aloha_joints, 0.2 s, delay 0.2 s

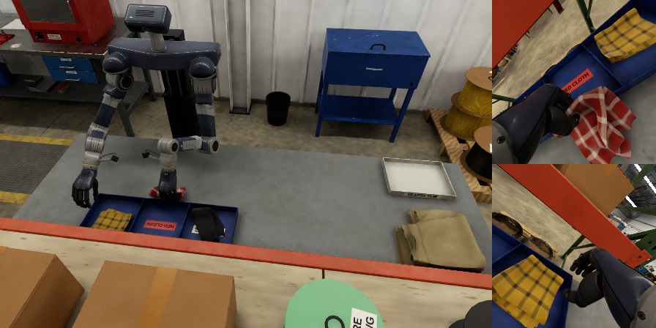R joints 32 44 -55 89 10 -65 31, 642 -166 134, 31 0 -95, 95 0 31, 40, tips 15 19 125, 21 74 126, 4 74 126, -13 75 122, -27 77 110. L joints 6 29 -25 97 2 -95 20, 514 116 72, -14 0 -99, -99 -1 14, 1, tips 15 -43 121, 21 -59 125, 4 -60 124, -13 -57 122, -28 -58 109. Torso joints 590. Base. Camera 1393 618 1183, -71 -12 -70, -15 99 -2
[0.106, 0.499, -0.436, 1.685, 0.038, -1.661, 0.358, 0.01, 0.015, -0.043, 0.121, 0.021, -0.059, 0.125, 0.004, -0.060, 0.124, -0.013, -0.057, 0.122, -0.028, -0.058, 0.109, 0.555, 0.768, -0.958, 1.553, 0.183, -1.128, 0.548, 0.42, 0.015, 0.019, 0.125, 0.021, 0.074, 0.126, 0.004, 0.074, 0.126, -0.013, 0.075, 0.122, -0.027, 0.077, 0.110, 0.590, 0.000, 0.000, 0.000]

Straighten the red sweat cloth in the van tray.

[0.099, 0.566, -0.419, 1.584, 0.062, -1.621, 0.346, 0.00, 0.017, -0.053, 0.117, 0.020, -0.051, 0.122, 0.004, -0.058, 0.123, -0.012, -0.057, 0.122, -0.028, -0.058, 0.109, 0.555, 0.768, -0.958, 1.554, 0.183, -1.128, 0.548, 0.42, 0.015, 0.019, 0.125, 0.021, 0.074, 0.126, 0.004, 0.074, 0.126, -0.013, 0.075, 0.122, -0.027, 0.077, 0.110, 0.590, 0.000, 0.000, 0.000]
